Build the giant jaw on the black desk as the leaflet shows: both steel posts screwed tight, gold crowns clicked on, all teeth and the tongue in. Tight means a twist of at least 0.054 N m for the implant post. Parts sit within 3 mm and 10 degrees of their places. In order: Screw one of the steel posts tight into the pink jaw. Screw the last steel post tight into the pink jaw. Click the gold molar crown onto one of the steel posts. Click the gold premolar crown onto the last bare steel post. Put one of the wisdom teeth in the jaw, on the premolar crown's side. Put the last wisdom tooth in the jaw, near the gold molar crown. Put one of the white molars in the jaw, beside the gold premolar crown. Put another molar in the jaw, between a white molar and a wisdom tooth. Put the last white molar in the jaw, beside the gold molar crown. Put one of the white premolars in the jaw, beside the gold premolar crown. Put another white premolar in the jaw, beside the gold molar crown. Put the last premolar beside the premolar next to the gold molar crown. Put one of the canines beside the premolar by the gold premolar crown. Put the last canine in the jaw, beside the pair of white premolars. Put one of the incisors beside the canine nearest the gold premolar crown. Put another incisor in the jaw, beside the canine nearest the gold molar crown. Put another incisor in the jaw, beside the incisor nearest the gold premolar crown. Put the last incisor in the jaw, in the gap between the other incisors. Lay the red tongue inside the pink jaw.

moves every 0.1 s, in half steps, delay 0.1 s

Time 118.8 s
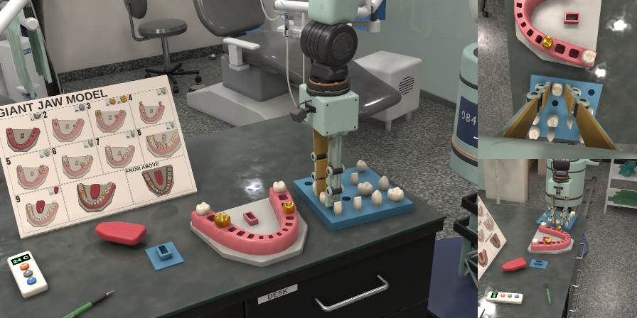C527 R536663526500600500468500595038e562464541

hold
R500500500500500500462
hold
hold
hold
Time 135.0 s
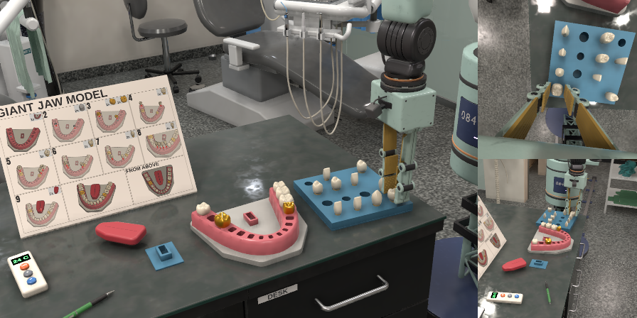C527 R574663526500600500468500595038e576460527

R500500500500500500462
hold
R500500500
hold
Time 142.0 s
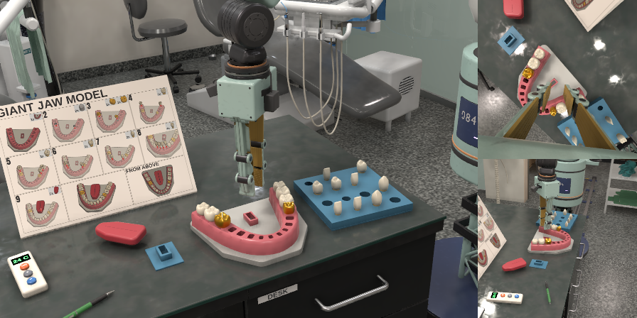C527 R497649520498600499538501593036e555467549

R603500554504446495500
R603504554504446495500
R601508553502444494500
R592518549502444494500
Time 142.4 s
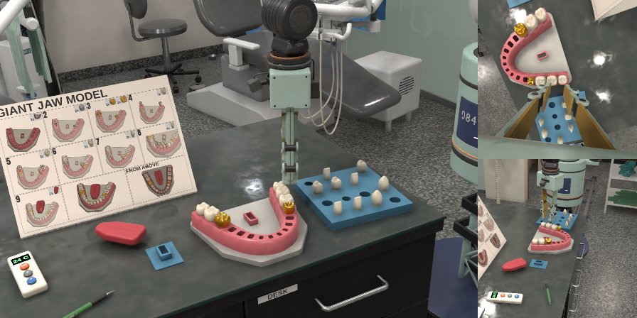C527 R518649530498600499499501600036e562458552

R579526543503448497500
R549524526503466497500
R520514510
hold
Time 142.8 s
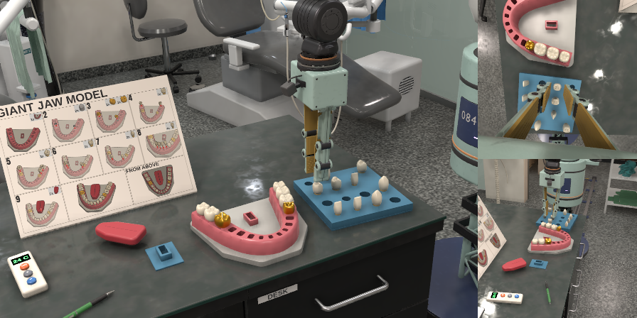C527 R532653538498600499469500595036e564456553

R500502500501500496500
R500500500
hold
hold
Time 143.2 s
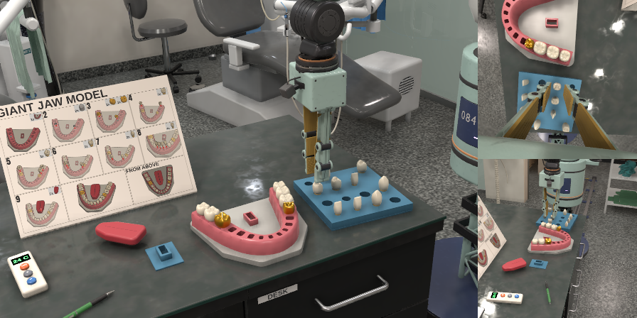C527 R532654538500600500468500595036e563456553

hold
R500530500
R501556498
R501554498
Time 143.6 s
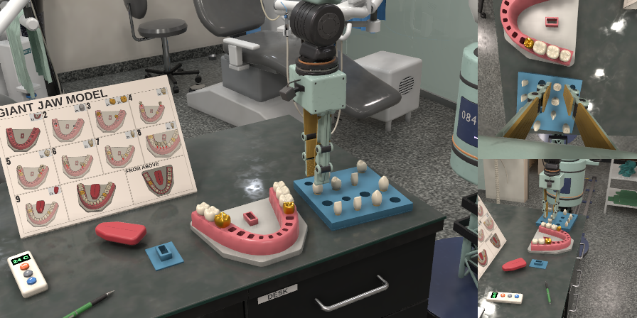C527 R532657538500600500468500595036e562458553

R500524500
hold
R500502500
hold
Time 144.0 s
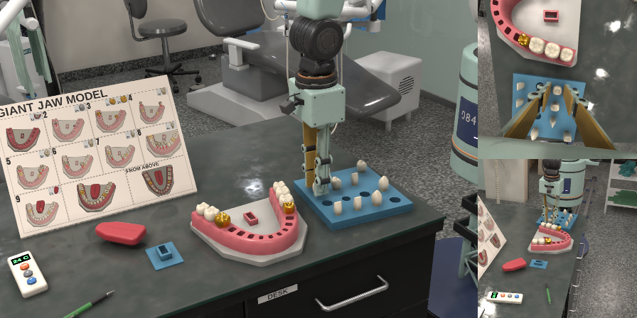C527 R532663537500600500468500595036e557463550

hold
R500500500500498500464
hold
hold
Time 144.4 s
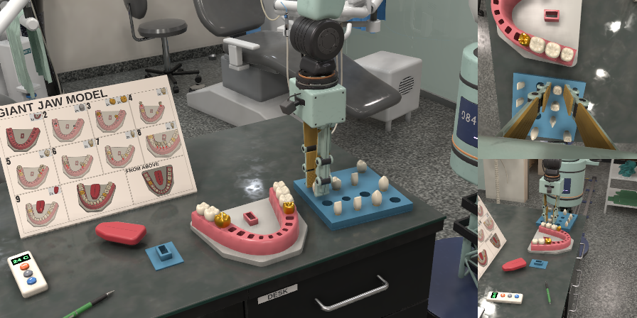C527 R532663537500600500468500595036e557463550

hold
hold
hold
R500492500
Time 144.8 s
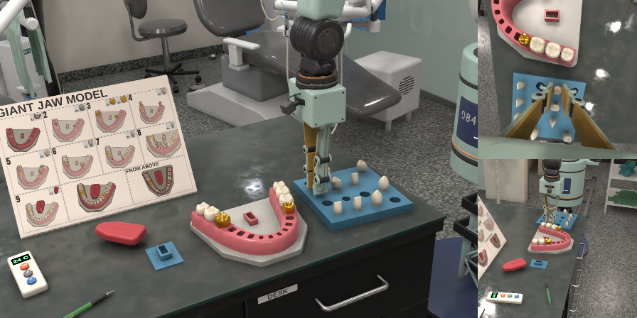C527 R532663537500600500468500595023e557463550

R500460500
R499424498500496500500
R494414486500474500500
R483428470502450499500
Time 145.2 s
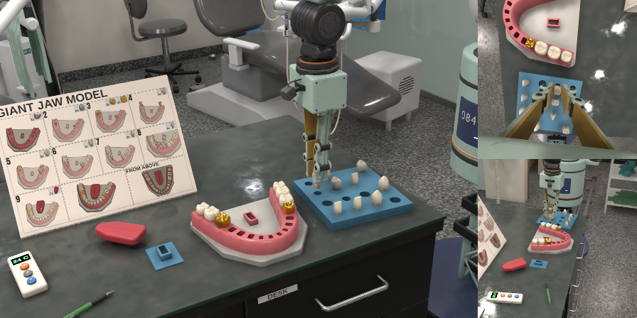C527 R532652537499600499465500594023e562457553

R471454448503438497500
R464470430501436498500
R457486417500434500500
R457496417499434502500
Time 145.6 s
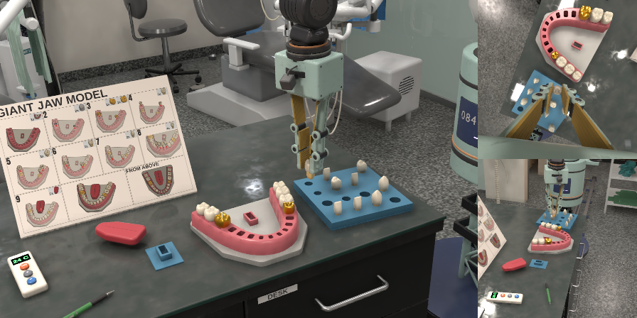C527 R526643526501600501429500570023e570452551

R455502417498434501500
R458506420496436501500
R463514425496436501500
R468524437496440501500
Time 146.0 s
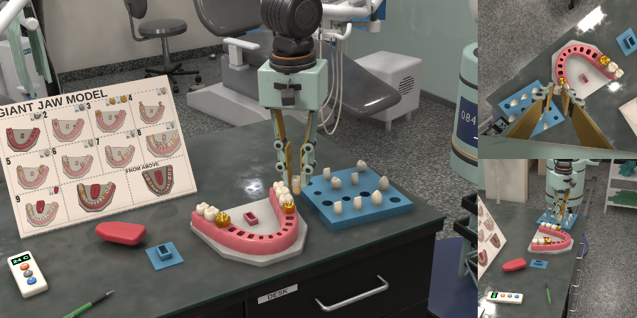C527 R517643509501600501405501530023e568457542

R480538461497460503500
R492540485
R500530500
R501516502
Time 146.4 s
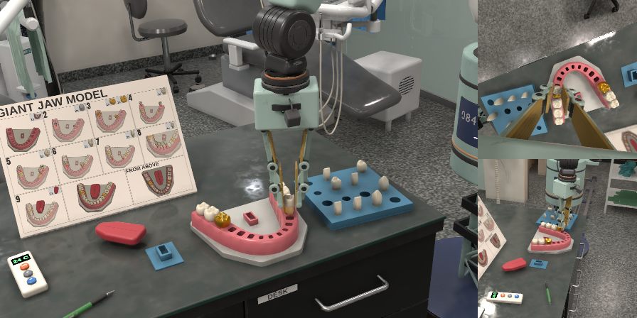C527 R513650502500600501400500506023e565465536

R501506502498500499500
hold
hold
hold
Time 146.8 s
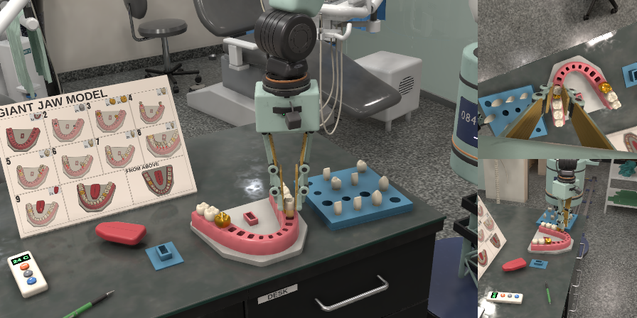C527 R513651502500600500400500506023e564465536

hold
R500504500
R498506499500502500500
R498510499
R500510500
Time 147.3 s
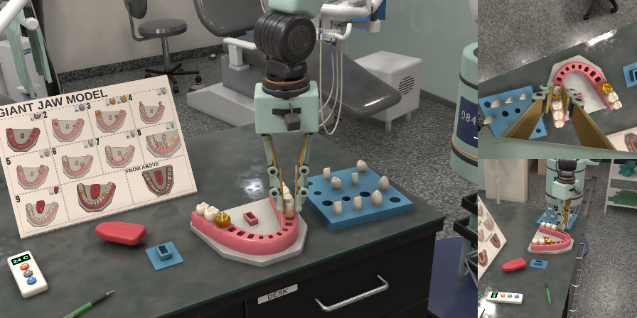C527 R513652502500600500400500507023e563466536

R500512500
R500512500
R500512500
R500512500
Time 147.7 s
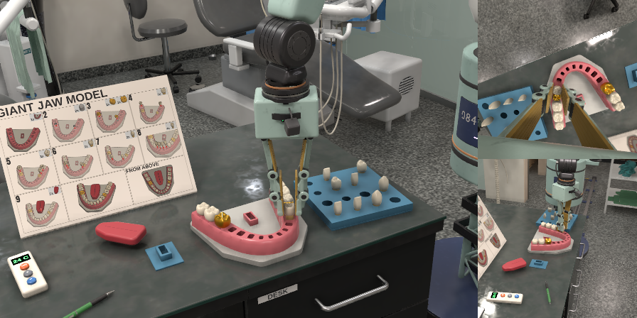C527 R513655502500600500400500507023e562468535

R500512500
R500512500
R500510500
R500506500
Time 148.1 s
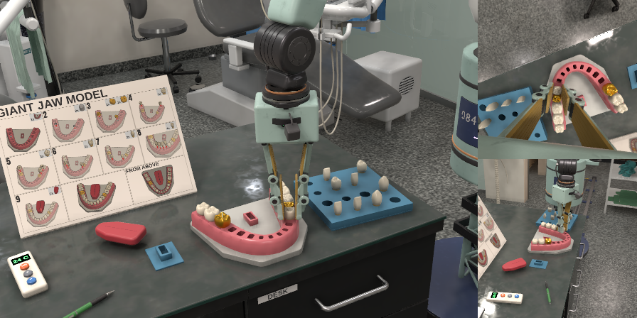C527 R513657502500600500400500507023e561469534

hold
hold
R500502500500500500515
R500502500500500500511
hold
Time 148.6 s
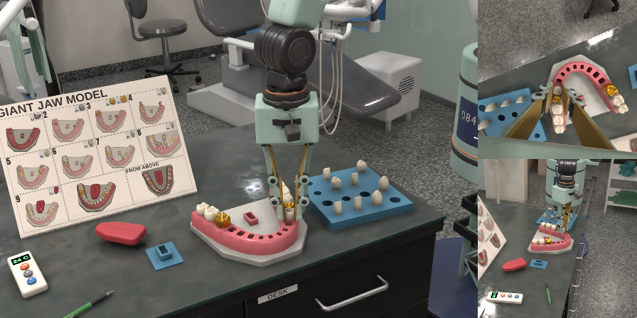C527 R513658502500600500400500507030e561470534

hold
R500490500
R500466500
R509450511500510500500
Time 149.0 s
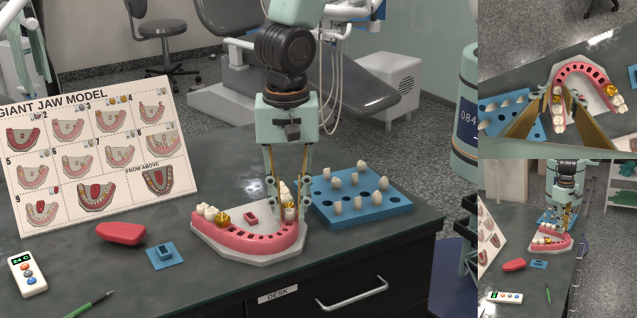C527 R513656502500600500400500507034e561469534

R531458538500534500500
R551476564500554500500
R561490579500564500500
R564494582501566498500
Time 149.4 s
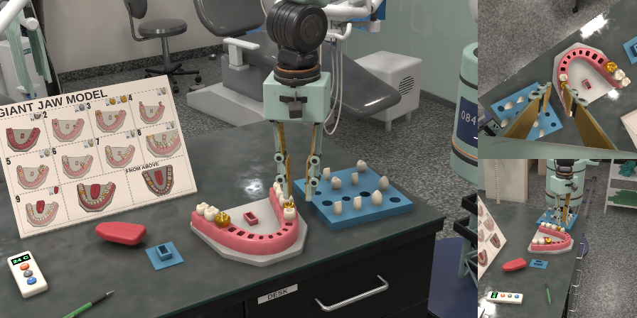C527 R520649511499600499406499533034e566461540

R566498585501566496500
R566502585503566497500
R566504585503564497500
R561512577503564497500
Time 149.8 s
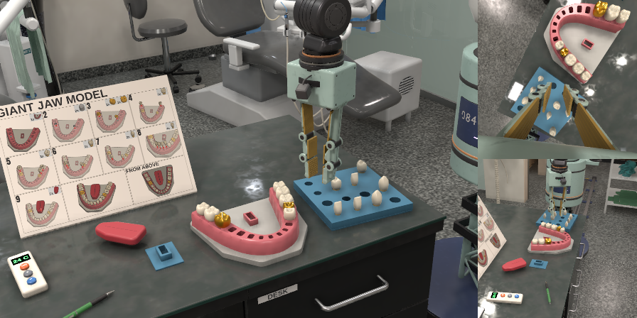C527 R534649528499600499432500573034e569454548

R555522569503564497500
R541528553503556497500
R523522529503530497500
R508510508
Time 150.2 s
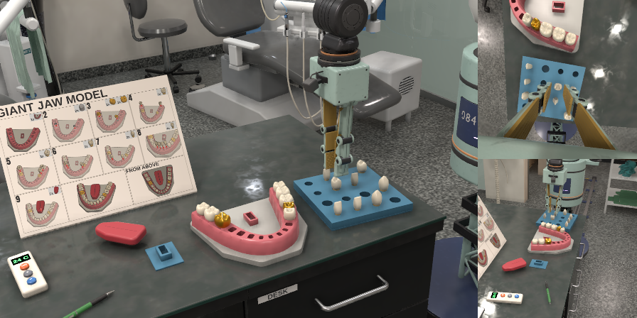C527 R544653542499600499468500595034e567453553

R501504498502500499500
hold
hold
hold
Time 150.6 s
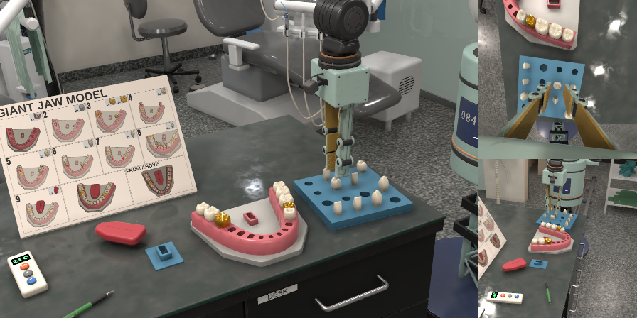C527 R544654542500600500469500595034e566454553

R500530500
R500556500
R500554500
R502522501
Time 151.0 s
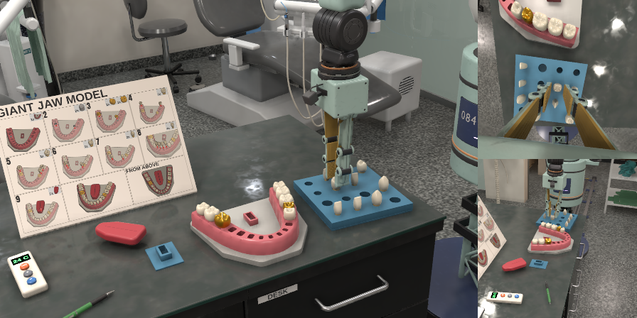C527 R544661542500600501468500595034e562459550

R500502500
hold
hold
hold
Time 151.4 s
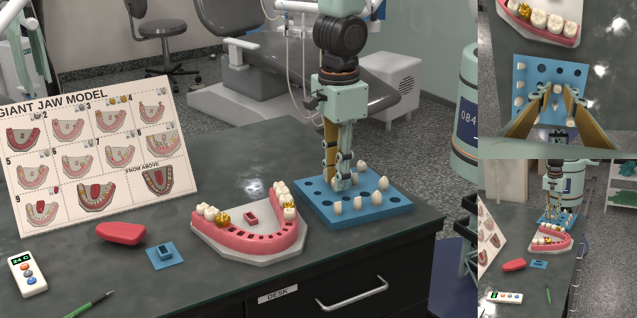C527 R544663542500600500468500595034e560461549

R500500500500500500466
hold
hold
hold
hold
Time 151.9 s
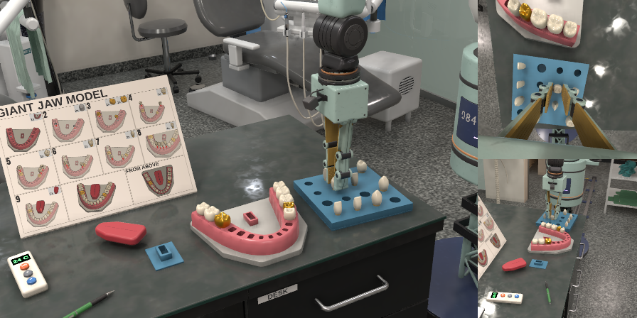C527 R544663542500600500468500595024e560461549

hold
R500478500
R500440500
R490414491500508500500
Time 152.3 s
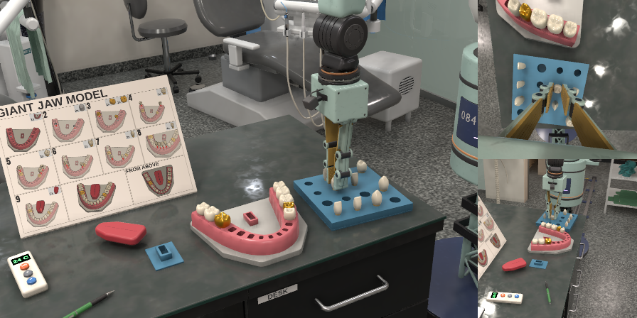C527 R544662542500600500468500595023e561460550

R468418474501526498500
R442442455501538496500
R422464439501542498500
R410482429500544500500
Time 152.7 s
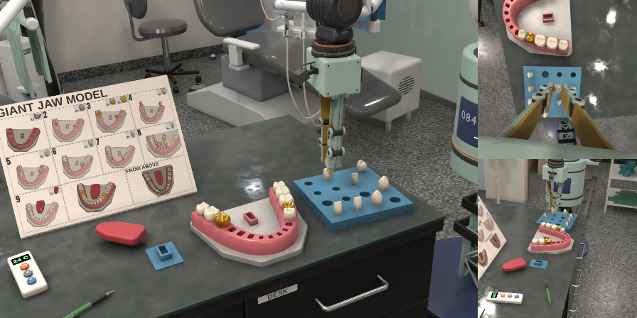C527 R538646537500600500483500599023e571449554

R405494426499544502500
R405500426497542503500
R406500426497542503500
R406500428496544505500
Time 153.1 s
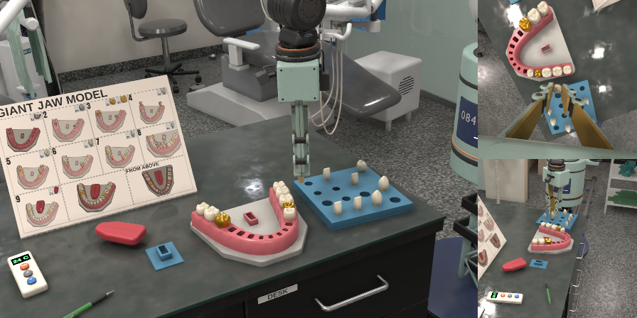C527 R520643522502600502514498599023e567455549

R406502428496544505500
R406504426496542505500
R406506426499542504500
R412512430499542504500
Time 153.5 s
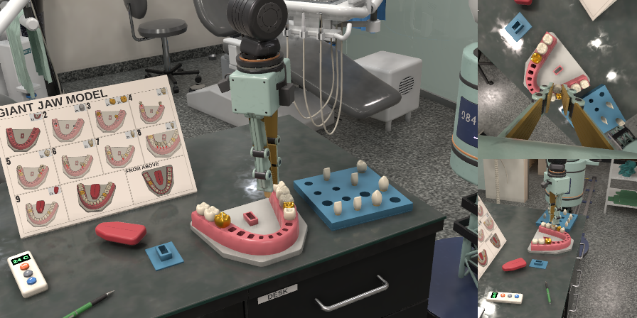C527 R500643508502600501544498590023e560464543

R420522438496542505500
R440530454496534505500
R469538477496518505500
R491534493
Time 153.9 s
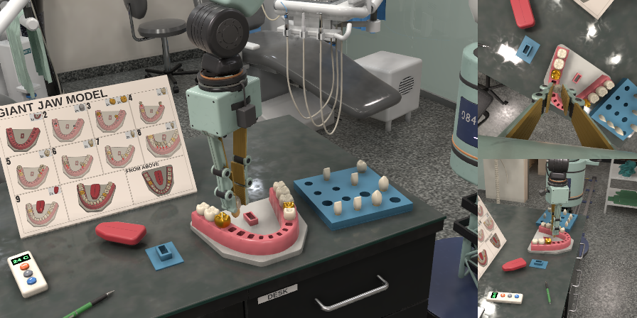C527 R485646495502600502567497574023e553477536

R502522501
R502508501
hold
hold
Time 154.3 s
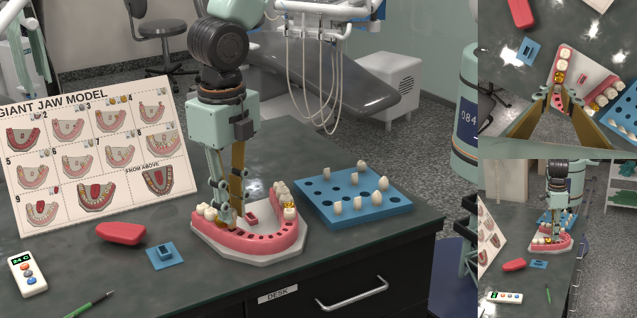C527 R484651494500600500569500572023e552479535

hold
R499504502
R499506502
R500510500
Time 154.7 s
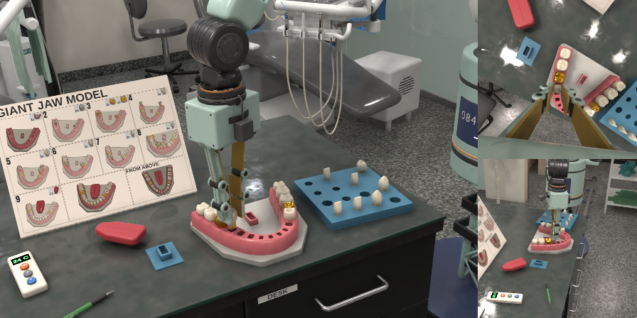C527 R483652494500600500569500572023e551480535

R500510500
R500512500
R500512500
R500512500
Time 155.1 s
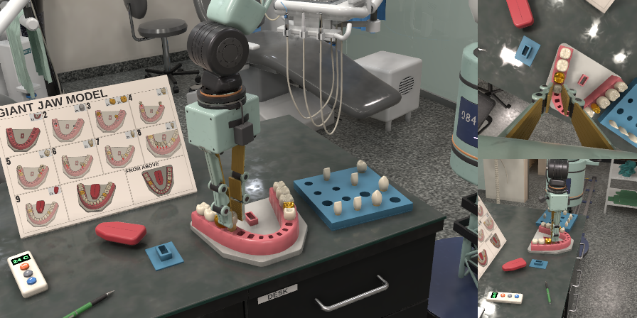C527 R483654495500600500569500572023e550481535

R500512500
R500512500
R500514500
R500512500
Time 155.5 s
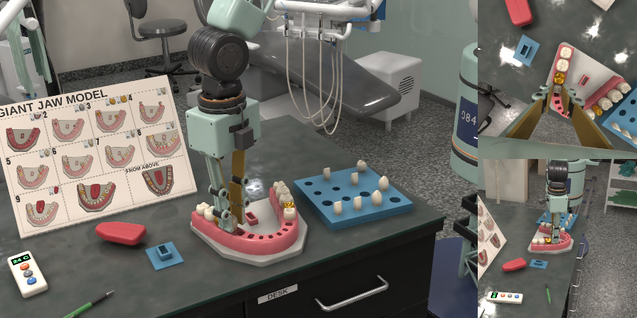C527 R483656494500600500569500572023e550483534

hold
R500500500
hold
hold
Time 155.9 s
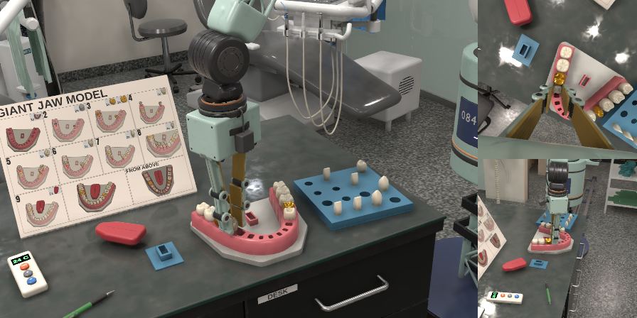C527 R483657494500600500569500572023e549483534

hold
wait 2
R500500500500500500515
R500500500500500500511
hold
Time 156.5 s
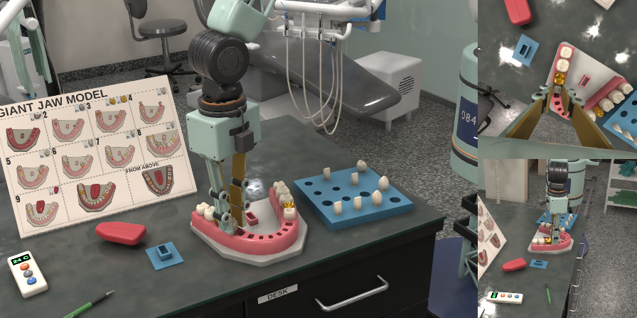C527 R483657494500600500569500572023e549483534

hold
R500496500
R500476500
R505456505500498500500
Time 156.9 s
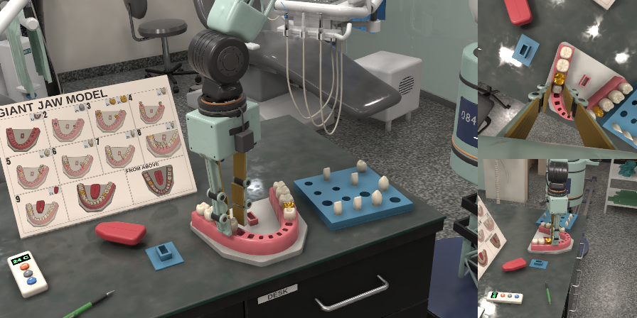C527 R483657494500600500569500572034e549483534

R532454528500486500500
R562470553500474500500
R584486569500468500500
R589492575501466498500
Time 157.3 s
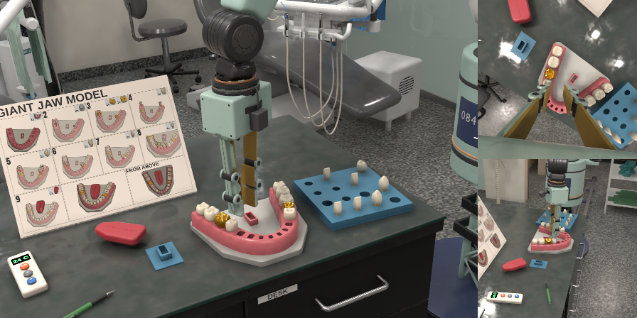C527 R492649501499600500560501580034e554474538

R589498575503466497500
R591498575503468497500
R591500575503468497500
R591500575503466497500
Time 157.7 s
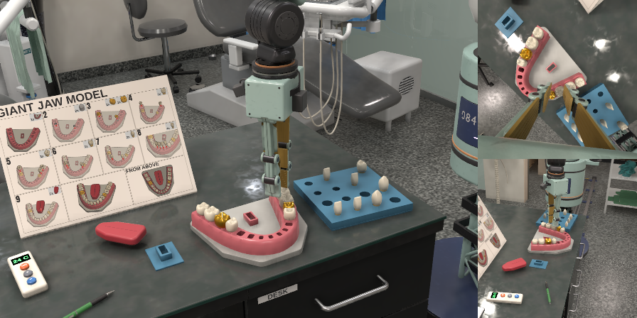C527 R510648517498600499539502592034e561462545

R589500575504466495500
R589500575504468495500
R589500577504468495500
R591502575503466497500
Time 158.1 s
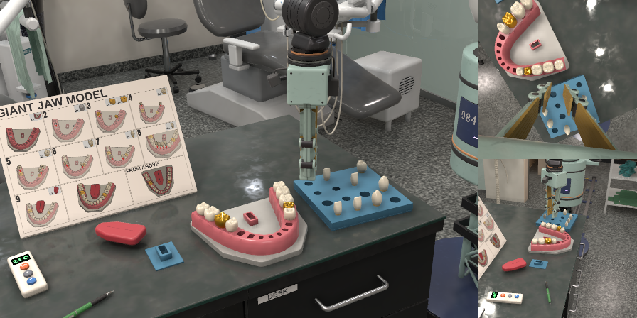C527 R529648532498600499516501599034e566454552

R589500575503466497500
R589500575503468497500
R589504575504468495500
R588510572504468495500
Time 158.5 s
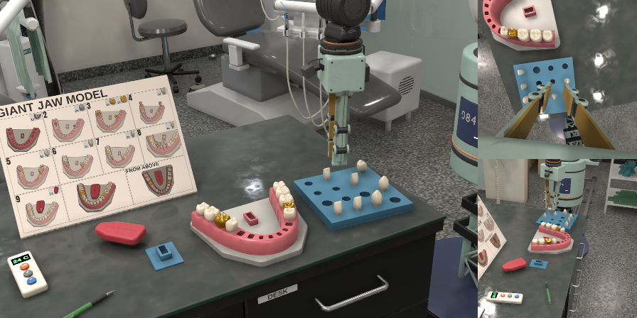C527 R545648546498600499495501600034e570449558

R578520563503468497500
R564528553501470496500
R541524532503480497500
R514514516503492497500
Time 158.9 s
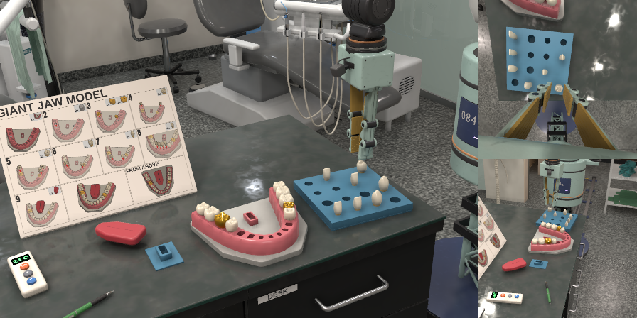C527 R562653560499600499470501595034e567449562

hold
hold
hold
R500530500
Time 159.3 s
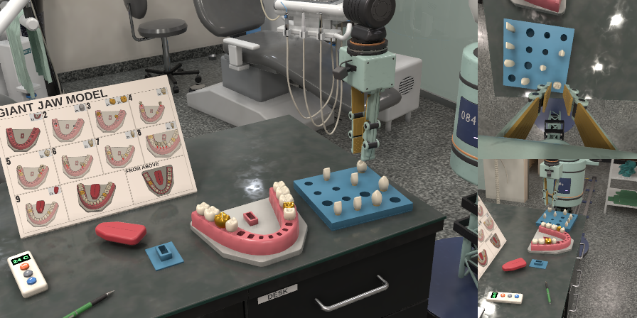C527 R563654561500600500468500595034e565451562

R499556502
R498554501
R500524500
hold
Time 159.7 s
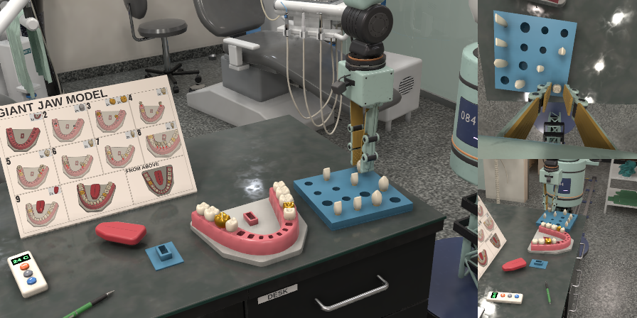C527 R563662562501600500469500595034e557459559

hold
hold
R500500500500500500466
hold
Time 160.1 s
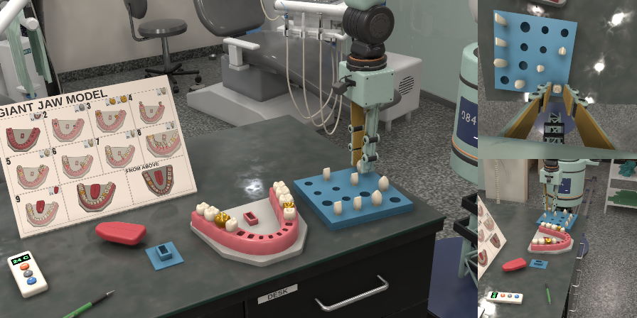C527 R563663561500600500469500595034e557460559

hold
hold
hold
hold
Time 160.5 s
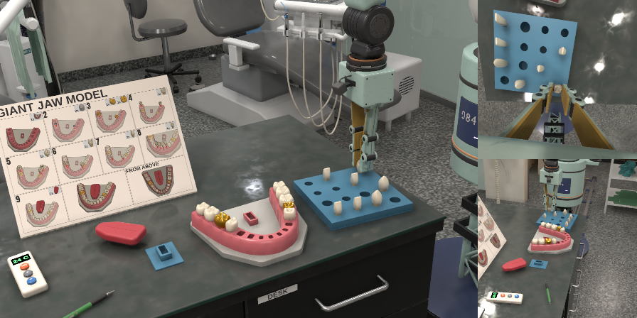C527 R563663561500600500469500595023e557460559

R499494502
R500460500
R497422497
R485410486500510500500
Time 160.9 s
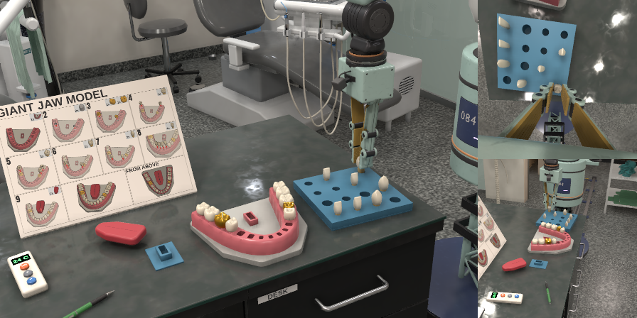C527 R563658561500600500469500595023e559457560

R467428468501520498500
R444452447501526498500
R429470434501528498500
R423486427500526500500
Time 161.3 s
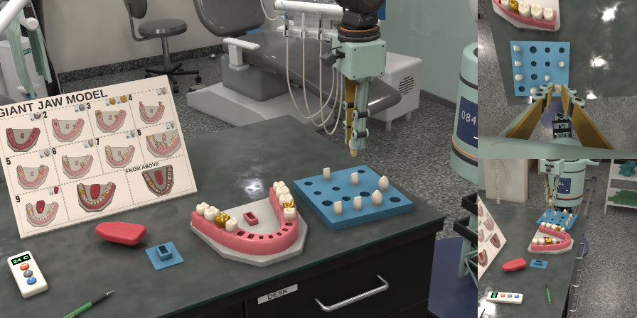C527 R555644554500600500482500598023e574443563

R420494424499526502500
R422498424497526503500
R422500424497528503500
R422502424497526503500
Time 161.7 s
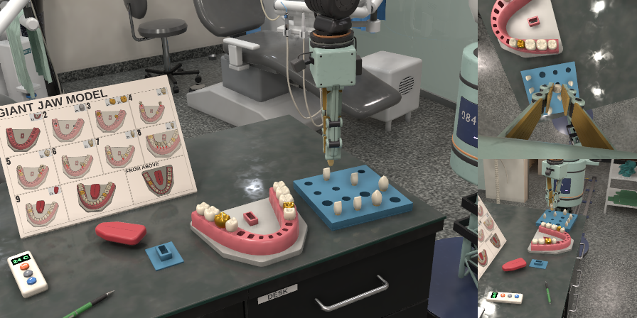C527 R539642539501600501501498600023e574446557

R422502424497526503500
R421502426497526503500
R421500426497526503500
R422502424497526503500
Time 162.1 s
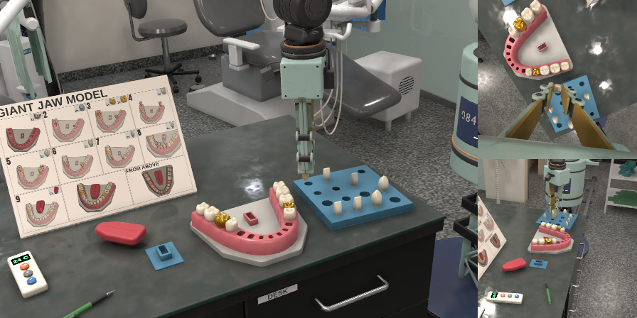C527 R522642523501600502521498598023e570452550

R422502424497526503500
R421502426497526503500
R421502426497526503500
R421504426497526503500
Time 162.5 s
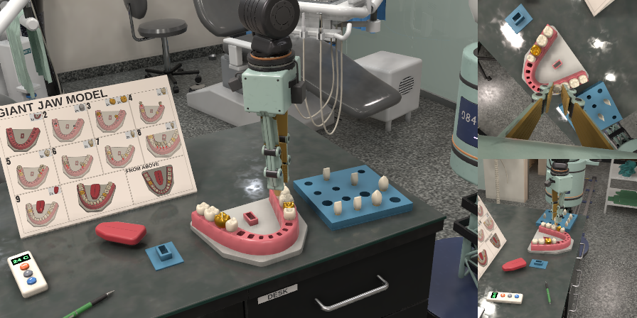C527 R506642508502600502539498592023e564461543

R423508427496528505500
R430516433496526505500
R441524444496524505500
R464538467497516503500
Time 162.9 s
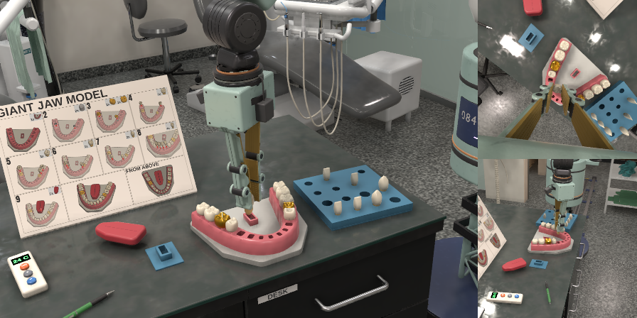C527 R491644493502600501556498583023e558471536

R487542488
R498532499
R501516502
R501504502
